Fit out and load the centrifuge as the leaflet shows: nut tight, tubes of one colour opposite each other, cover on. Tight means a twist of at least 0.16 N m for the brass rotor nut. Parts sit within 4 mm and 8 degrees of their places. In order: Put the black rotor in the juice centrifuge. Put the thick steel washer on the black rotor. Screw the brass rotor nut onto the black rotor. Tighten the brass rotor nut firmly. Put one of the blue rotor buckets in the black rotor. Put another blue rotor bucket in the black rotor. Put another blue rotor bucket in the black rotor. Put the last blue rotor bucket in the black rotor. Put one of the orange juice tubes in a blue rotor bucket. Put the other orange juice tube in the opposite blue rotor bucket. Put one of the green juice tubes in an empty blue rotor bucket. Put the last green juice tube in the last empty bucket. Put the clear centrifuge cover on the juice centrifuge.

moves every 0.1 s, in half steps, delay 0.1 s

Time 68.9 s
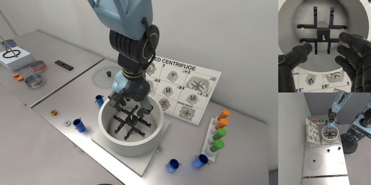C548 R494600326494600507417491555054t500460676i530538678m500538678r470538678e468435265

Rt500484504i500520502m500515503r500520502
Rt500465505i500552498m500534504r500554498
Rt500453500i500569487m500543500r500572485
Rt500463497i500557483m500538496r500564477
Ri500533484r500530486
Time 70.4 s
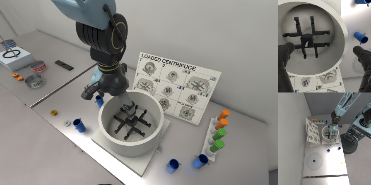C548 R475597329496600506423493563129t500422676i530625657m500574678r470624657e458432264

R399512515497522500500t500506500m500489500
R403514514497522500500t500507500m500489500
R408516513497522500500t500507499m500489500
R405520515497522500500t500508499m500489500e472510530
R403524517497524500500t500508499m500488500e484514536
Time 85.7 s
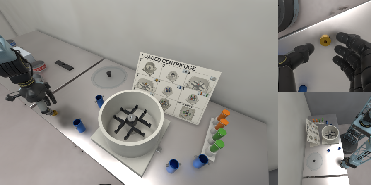C548 R379642355500600500447500585044t500465676i530532678m500533678r470532678e401466315

R500552503
R501542504
R501530502
R500520500
R500510500
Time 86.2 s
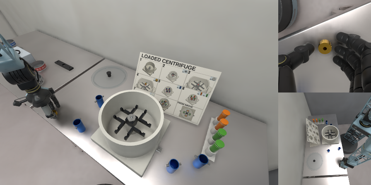C548 R379653356500600500447500585044t500465676i530532678m500533678r470532678e398475321

hold
Rt500501500i500499500m500499500r500499500
Rt500505500i500495500m500495500r500495500
Rt500508500i500492500m500492500r500492500
Rt500511500i500489500m500489500r500489500
R500500500t500504499i500498500m500498500r500498500
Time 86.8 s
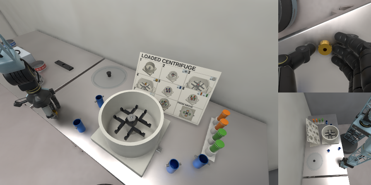C548 R379653356500600500447500585035t500469676i530527678m500527678r470527678e398475322

R500492500t500516495i500492498m500492498r500492498
R500478500t500526489i500487495m500486495r500487495
R498454501t500528488i500484495m500484495r500484495
R498436501t500523490m500480493
R500436500t500518493i500494499m500474492r500494499
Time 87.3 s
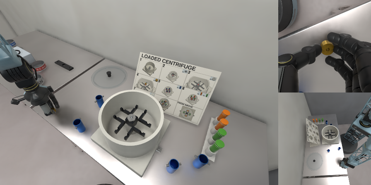C548 R378647356500600501447499585022t500484672i530511674m500530679r470511674e399472319

R502448499t500513495m500471491
R500470500t500511497i500500501m500476493r500500501
Rt500508498i500502502m500478494r500502502
Rt500505499i500504502m500480495r500504502
Rt500503499i500505502m500482495r500505502
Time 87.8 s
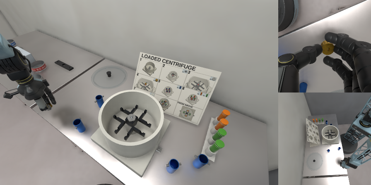C548 R379638356500600500447500585023t500483674i530509674m500529680r470508674e402464313

Rt500501500i500506502m500485496r500506502
R509490498500496500500t500499500i500506502m500488496r500506502
R522474493500490500500t500499501i500505502m500489497r500505502
R546458488500472500500m500491497
R573452481500452500500t500503499i500501500m500489497r500501500
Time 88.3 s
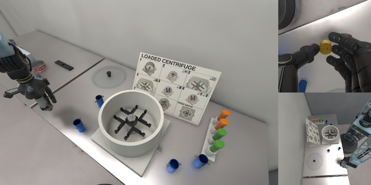C548 R381635355500600500443500582025t500477676i530517677m500525679r470516677e404462312

R590454481498436501500t500505498m500490497
R589460479498428501500t500506498
R581464482499426498500
R576466482499426498500t500508498i500499500m500490497r500499500
R571468482499428498500
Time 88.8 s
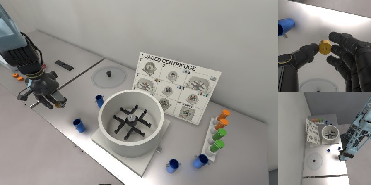C548 R402625350500600501407500536024t500476676i530517677m500524679r470516677e426453307

R573468484498430501500
R568470485498434501500
R569470486500438500500t500506498m500491498
R570472483499440498500t500505498i500501500r500501500
R573470484500442500500t500504499m500492498
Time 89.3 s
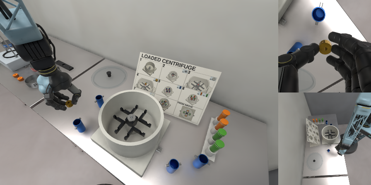C548 R420617346500600500403500478024t500477676i530516677m500524679r470515677e447447299

R579466482500448500500t500503499e557478449
R586462479500454500500e532472439
R589458479499464498500e513468436
R596456479m500491497e500466436
R605456477498494501500t500505498e500468436
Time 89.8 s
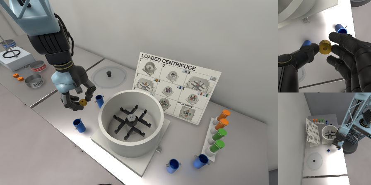C548 R441608341500600500419500441025t500476676i530517677m500524679r470516677e459441285

R608454475m500491497e513472433
R610454474t500506498e523478433
R617456474t500507498i500499500m500490497r500499500e525482437
R621460473t500508498e526488444
R623470472e530492456
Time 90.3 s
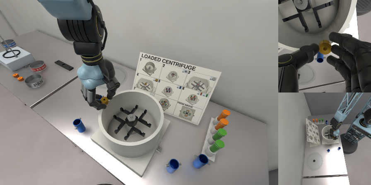C548 R469597334499600500419499441024t500476676i530517677m500524679r470516677e463434268

R620484471t500507498m500491497e532500469
R599512477t500506498e540510493
R571538485t500505498i500501500r500501500e546520516
R538548492t500504499m500492498e540522528
R515544497e527518530
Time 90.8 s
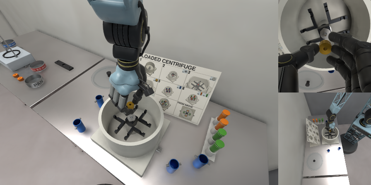C548 R493598328499600500419499441024t500476676i530516677m500524679r470516677e473435262

R502532499500500497500m500491497e513514525
R497522500
R498512501
hold
hold
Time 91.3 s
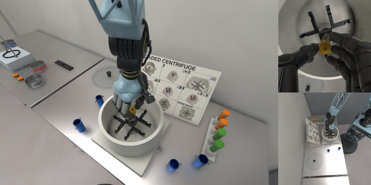C548 R494605328500600500419499441024t500476676i530517677m500524679r470516677e477439267

hold
R494514495
R490526493
R490528493
R496520498
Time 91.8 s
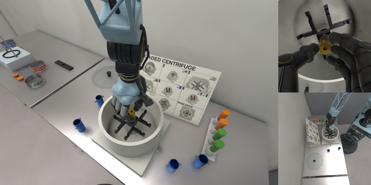C548 R493608327500600500419500441024t500476676i530517677m500524679r470516677e478440269

R499516498
R500516500
R500516500
R500514500500504500500
R499508498502516499500
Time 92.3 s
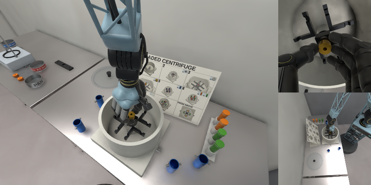C548 R493612327500600500419500441024t500476677i530517677m500523678r470516677e480442273

R500506497502536499500t500506498m500492498
R499504496500568500500
R500504497498598501500t500507497i500499500r500499500
R499502498500614500500
R499502498500618500500t500508497m500491498
